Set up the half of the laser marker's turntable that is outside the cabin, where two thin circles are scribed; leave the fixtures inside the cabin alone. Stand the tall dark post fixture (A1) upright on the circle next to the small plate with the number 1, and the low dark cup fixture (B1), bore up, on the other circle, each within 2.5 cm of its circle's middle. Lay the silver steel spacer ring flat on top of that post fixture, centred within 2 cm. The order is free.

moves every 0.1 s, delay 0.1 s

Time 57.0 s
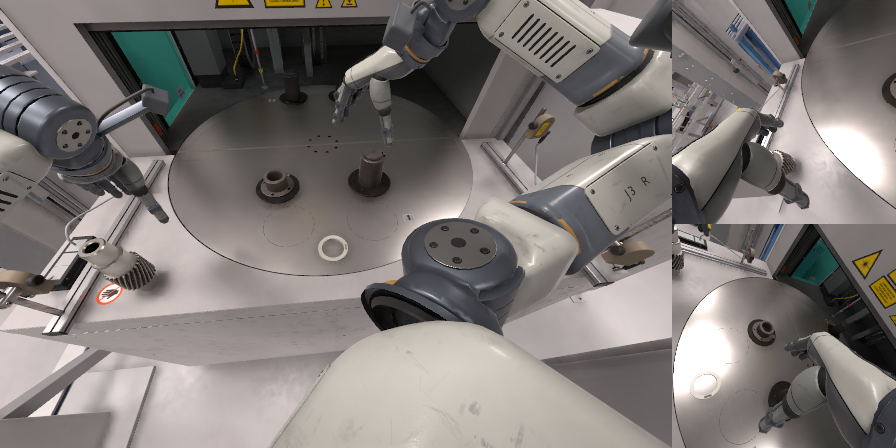C553 R509553351500600500423500564096t515488623i521606624m504606625r487607622l472604602e581529302 L411570322500600499576500435096t515512623i521394624m504394625r487393622l472396602e409540243

hold
R500501502
R501503504
R503505509
R505508514
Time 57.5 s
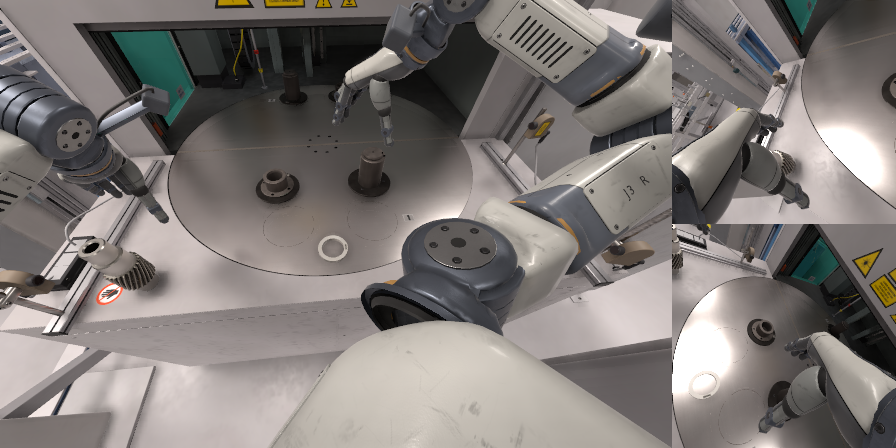C553 R509554352500600500423500564096t515488623i521606624m504606625r487607622l472604602e581529303 L411570322500600499576500436096t515512623i521394624m504394625r487393622l472396602e409540243

R506511520
R508512525
R509514529
R510516532
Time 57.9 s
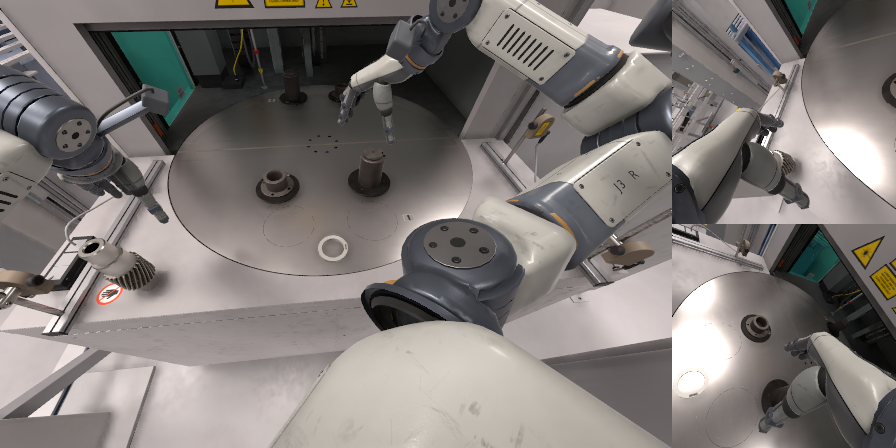C553 R512558361500600499423500564096t515488623i521606624m504606625r487607622l472604602e580530304 L411570322500600499576500436096t515512623i521394624m504394625r487393622l472396602e409540243

R511517533
R513519535
R514519536
R513517535
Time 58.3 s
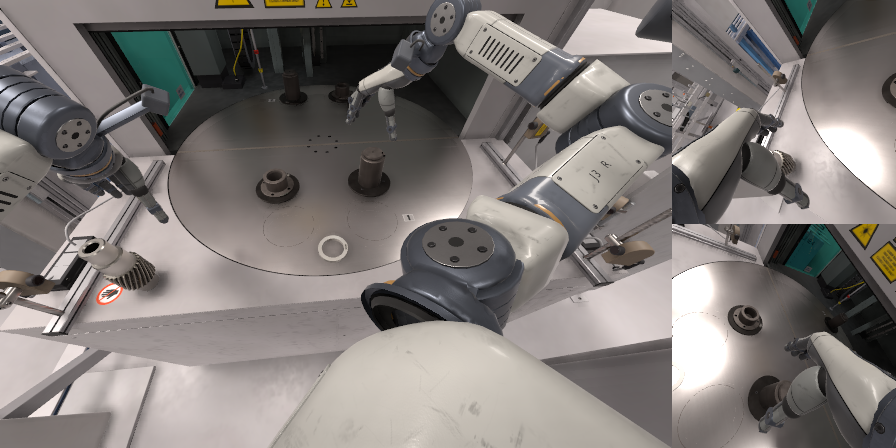C553 R518566376500600499423500564096t515488623i521606624m504606625r487607622l472604602e577532310 L411570322500600500576500436096t515512623i521394624m504394625r487393622l472396602e409540243

R512517535
R512519535
R511522533
R509523530
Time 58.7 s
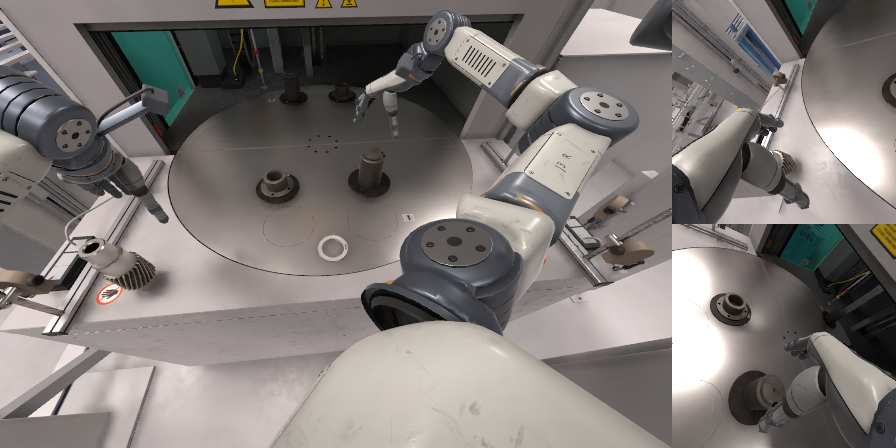C553 R523574392500600499423500564096t515488623i521606624m504606625r487607622l472604602e571536318 L411570322500600500576500436096t515512623i521394624m504394625r487393622l472396602e409540243

R506524524
R505525517
R504524511
R502522507
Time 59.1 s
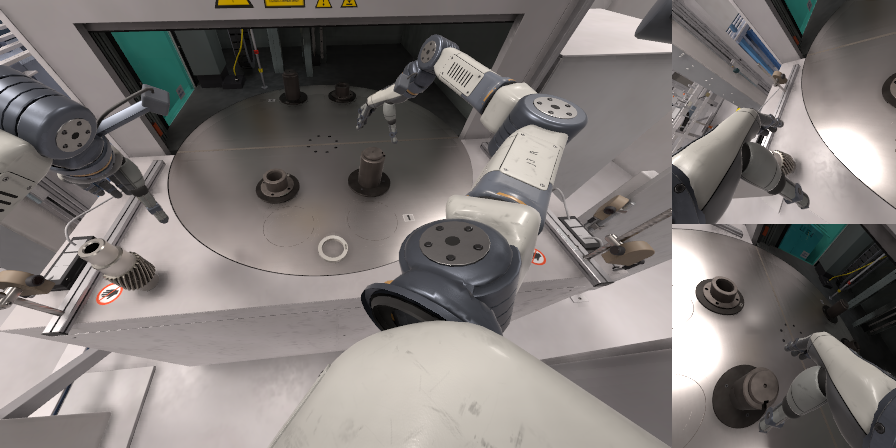C553 R526585401500600499423500564096t515488623i521606624m504606625r487607622l472604602e565540324 L411570322500600499576500436096t515512623i521394624m504394625r487393622l472396602e409540243

R500518503
R500512501
R500506500
R500503500
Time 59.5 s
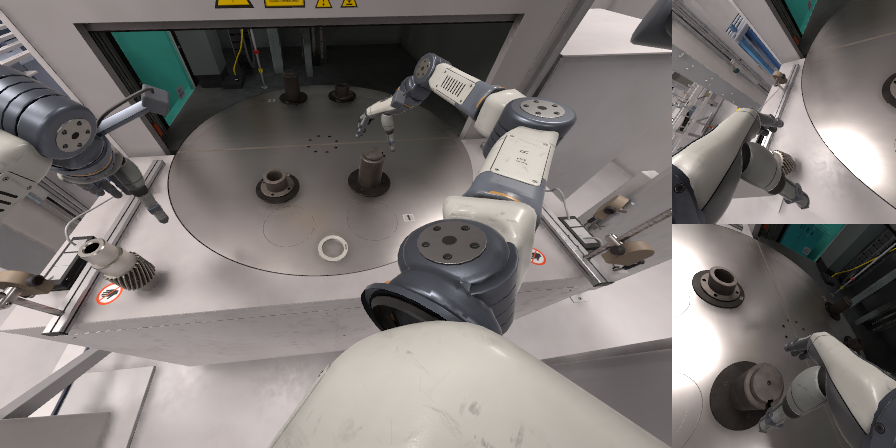C553 R526592403500600500423500564096t515488623i521606624m504606625r487607622l472604602e564541325 L411570322500600499576500436096t515512623i521394624m504394625r487393622l472396602e409540243

hold
hold
hold
R500502499
R499505499
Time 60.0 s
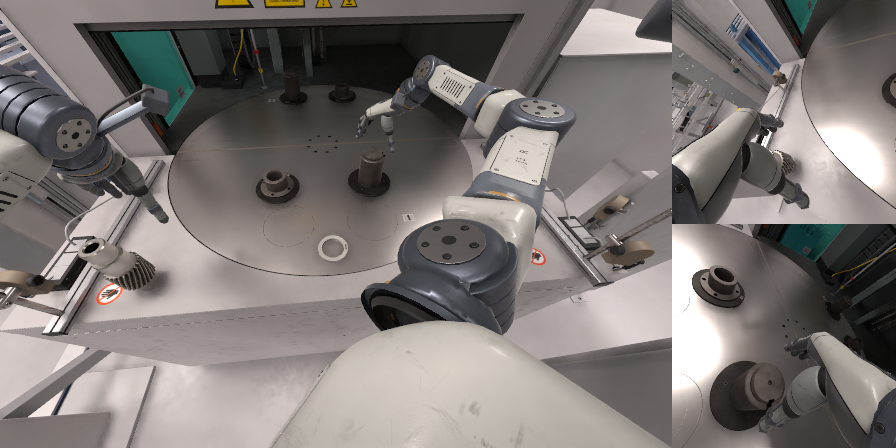C553 R526593402500600500423500564096t515488623i521606624m504606625r487607622l472604602e564541325 L411570322500600499576500436096t515512623i521394624m504394625r487393622l472396602e409540243

R499510499
R498515499
R499519498
R499521498
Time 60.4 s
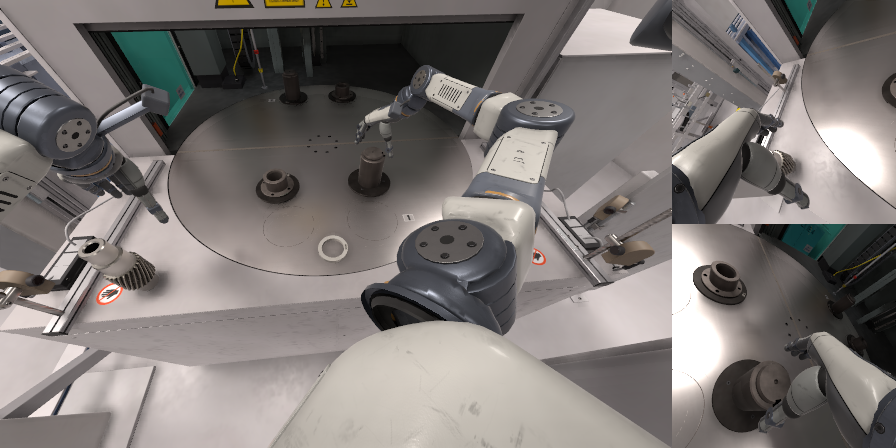C553 R526598402500600500423500564096t515488623i521606624m504606625r487607622l472604602e564541325 L411570322500600499576500436096t515512623i521394624m504394625r487393622l472396602e409540243

R499521498
R500520499
R500518500
R500515501
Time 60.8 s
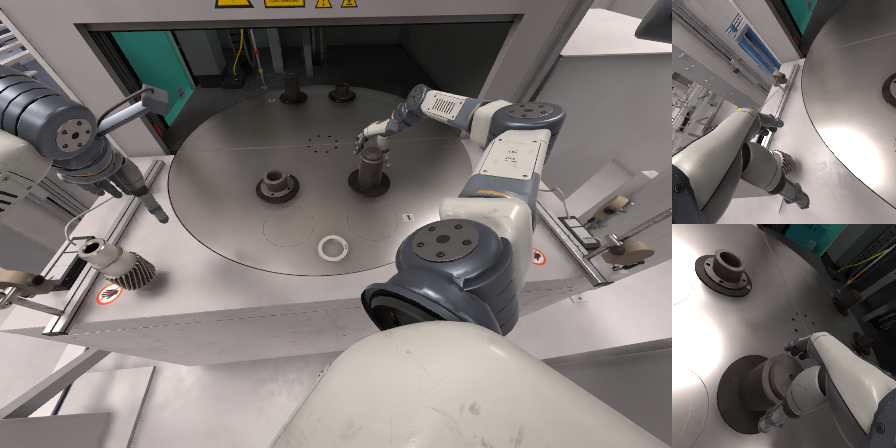C553 R526607401500600500423500564096t515488623i521606624m504606625r487607622l472604602e563543325 L411570322500600499576500436096t515512623i521394624m504394625r487393622l472396602e409540243

R501511501
R501508500
hold
hold
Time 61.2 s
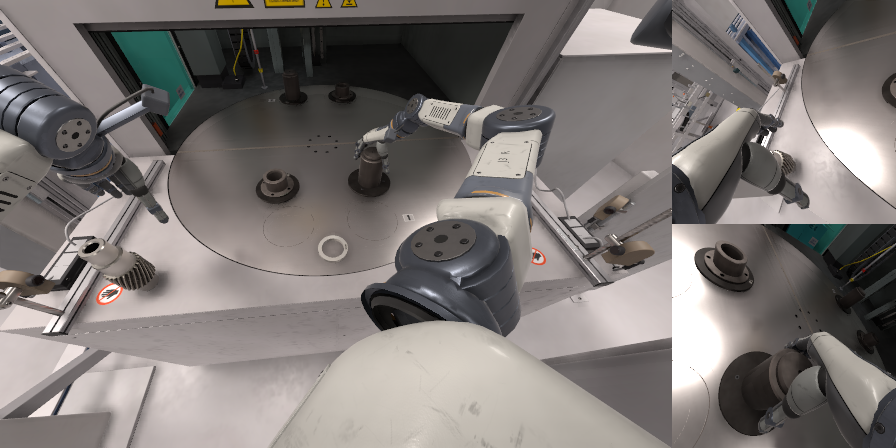C553 R526612401500600500423500564096t515488623i521606624m504606625r487607622l472604602e562544326 L411570322500600499576500436096t515512623i521394624m504394625r487393622l472396602e409540243

R500500500
hold
Rt500505501i500495501m500495500r500495500l500497502
hold
Rt500506501i500493501m500495500r500495500l500497502
Rt500506500i500494500m500495500r500495500l500496502
Rt500506500i500495500m500495500r500495500
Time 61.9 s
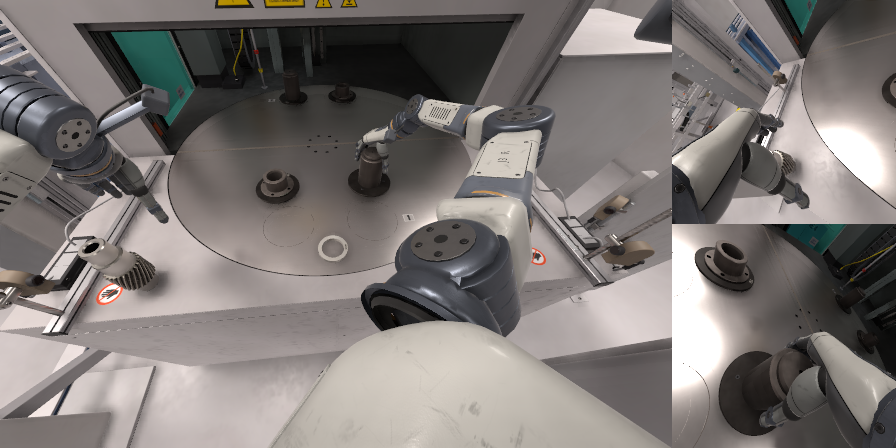C553 R526612401500600500423500564091t515494624i521599626m504601625r488601622l472601604e562544326 L411570322500600499576500436096t515512623i521394624m504394625r487393622l472396602e409540243

Rt500505500i500496500m500495500r500495500l500497501
Rt500506500i500495500m500495500r500495500
Rt500506500i500495500m500495500r500495500
Rt500506500i500495500m500495500r500495500l501491504
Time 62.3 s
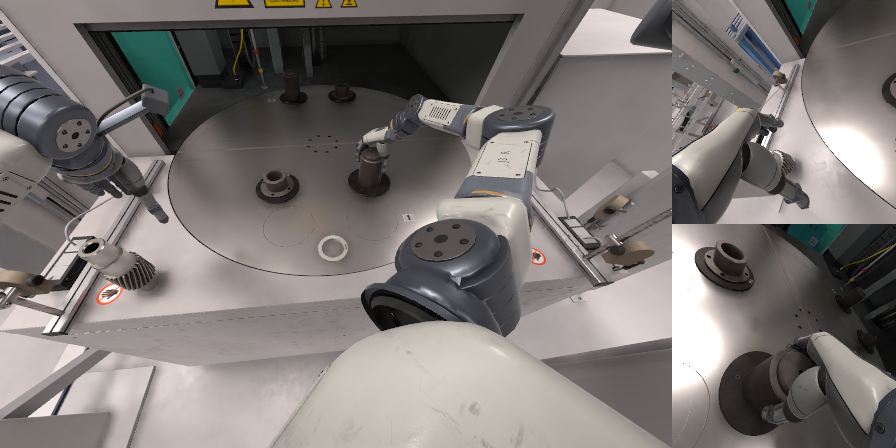C553 R526612401500600500423500564077t515501624i521592625m504594625r488594622l472597606e562544326 L411570322500600499576500436096t515512623i521394624m504394625r487393622l472396602e409540243

Rt499500500i500501500m500495500r500495500l501485504
R500500500i500501500m500495500r500495500l501487503
Rt500518500i500491500m500496500r500496500l500499500
Rt502537496i500481500m500492500
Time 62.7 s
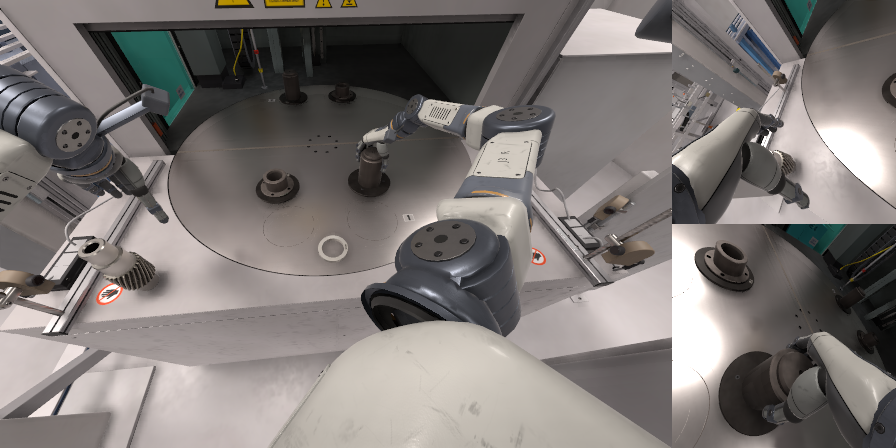C553 R526612401500600500423500564075t515501624i521592625m504591625r488588622l473583610e562544326 L411570322500600499576500436096t515512623i521394624m504394625r487393622l472396602e409540243

Rt504550489i499474498m500488498
Rm500487498
Ri499472497m500484498r500498500l500499500
Rr500493500
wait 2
R499499501
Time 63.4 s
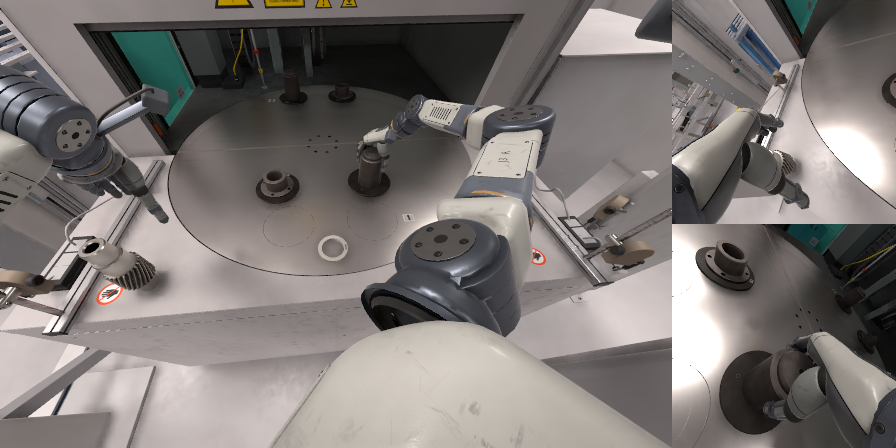C553 R526612401500600500423500564070t516506624i521590625m504591625r487585622l472587609e562544326 L411570322500600499576500436096t515512623i521394624m504394625r487393622l472396602e409540243

R499497501
R499493501
R499489501
R499484500
R499480499t502548488i499473497m501485498r501494499
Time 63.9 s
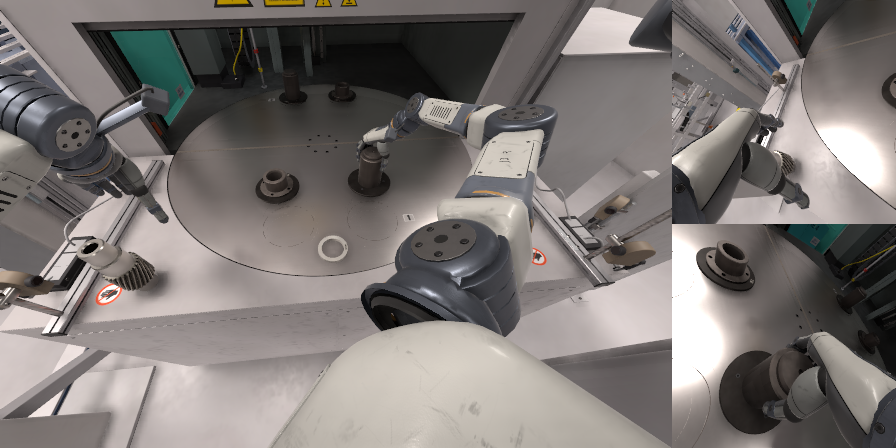C553 R526611401500600499423501564070t516506625i521591625m504591625r487585622l472587609e562544325 L411570322500600499576500436096t515512623i521394624m504394625r487393622l472396602e409540242

R500478500
R501475500
R500476501
R499483500
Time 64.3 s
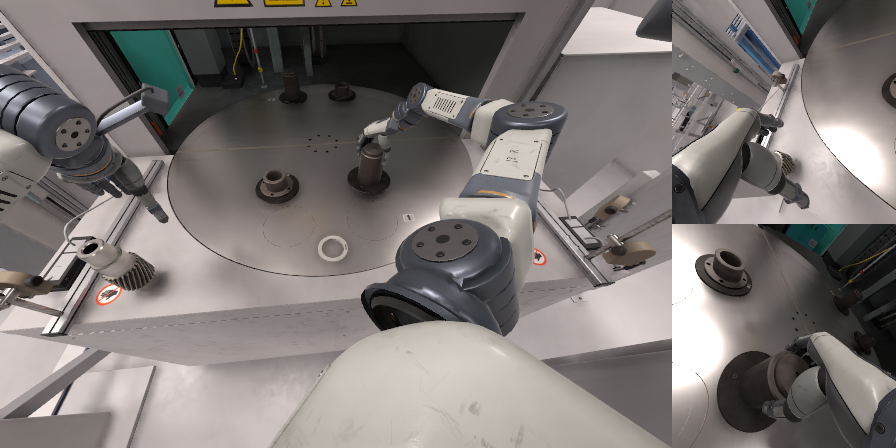C552 R529607398500600499423501564070t517506625i522590625m504591625r487585622l472587609e567545322 L415573319500600499577500436096t515512623i521394624m504394625r487393622l472396602e413542238

R499491498
hold
hold
hold
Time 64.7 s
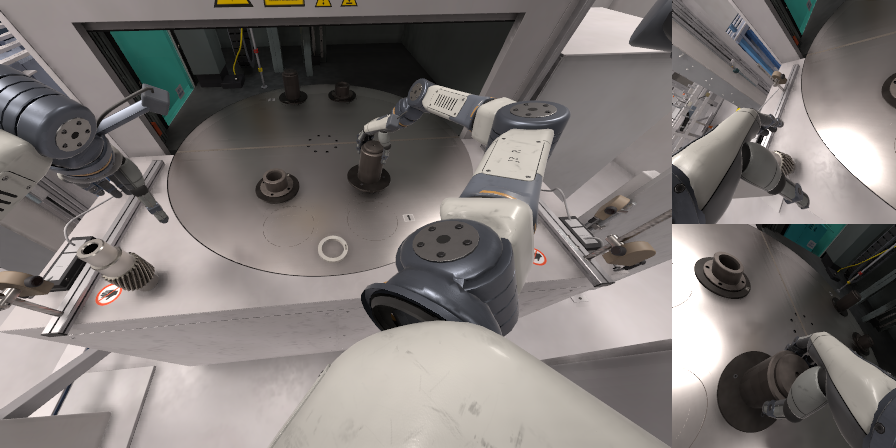C552 R529607398500600499423501564070t517506625i522590625m504591625r487585622l472587609e567545322 L415573319500600499577500436096t515512623i521394624m504394625r487393622l472396602e413542238

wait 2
R500491498
R499490498
R499490498
hold
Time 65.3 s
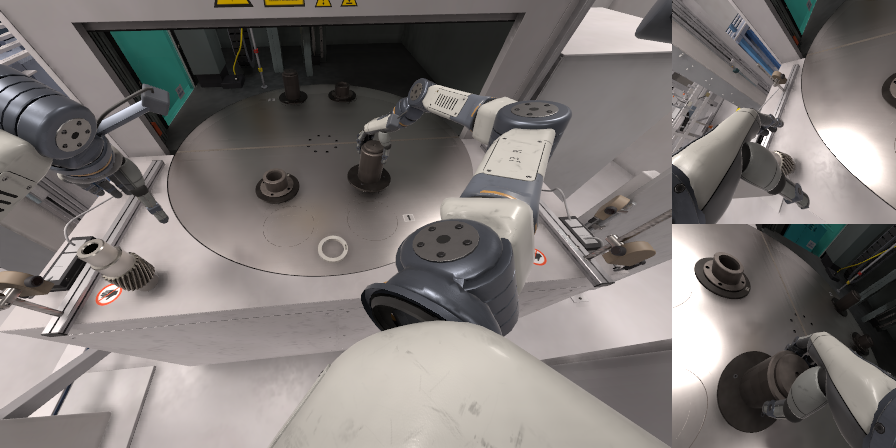C552 R529606398500600499423501564070t517506625i522590625m504591625r487585622l472587609e567545322 L415573318500600499577500436096t515512623i521394624m504394625r487393622l472396602e413542238

hold
hold
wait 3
R500492498
R500492496
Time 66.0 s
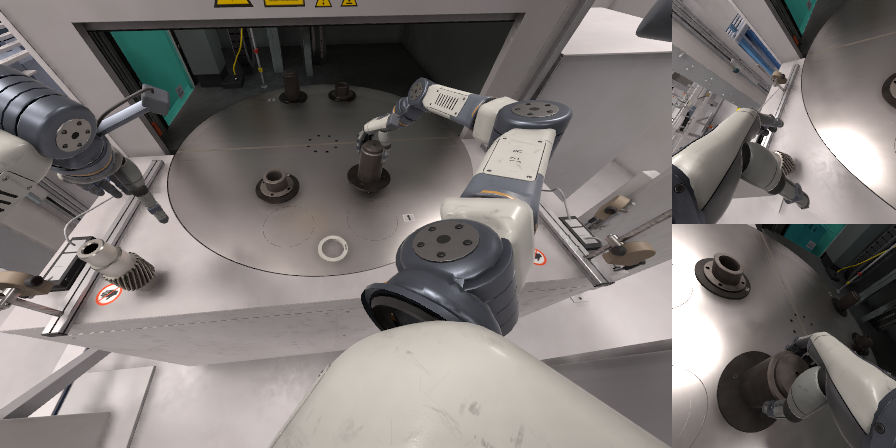C552 R529606398500600499423501564070t517506625i522590625m504591625r487585622l472587609e567545322 L415573319500600499577500436096t515512623i521394624m504394625r487393622l472396602e413542238

R499492493
R499491490
R499491488e509498492 Le499500500
R501492486
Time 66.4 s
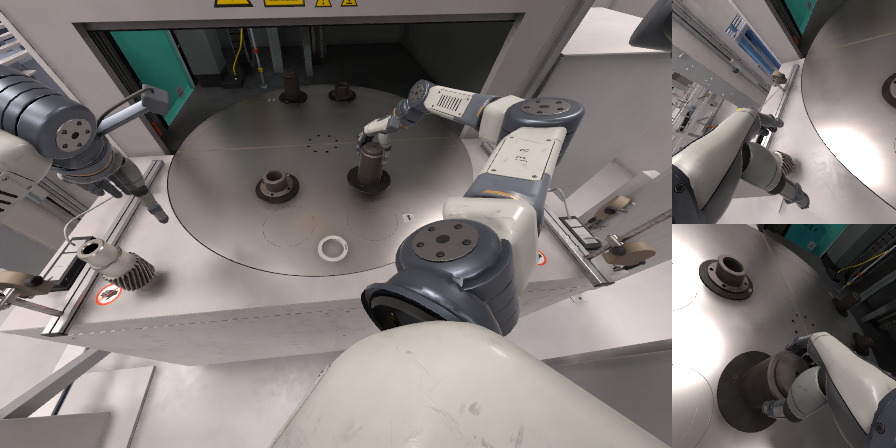C552 R529606395500600499423501564070t517506625i522590625m504591625r487585622l472587609e569543320 L415573319500600499577500436096t515512623i521394624m504394625r487393622l472396602e413542238

R501492483
R501492481
R499491480
R499491480
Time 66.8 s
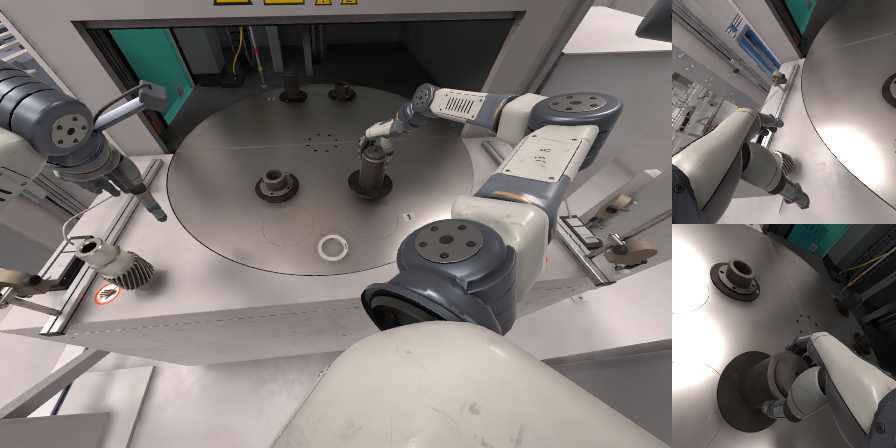C553 R526602391500600500423500564070t517506625i522590625m504591625r487585622l472587609e570537318 L411569322500600499576500436096t515512623i521394624m504394625r487393622l472396602e409539242

R499491479
R499492477e511494487
R499492477
R500492478
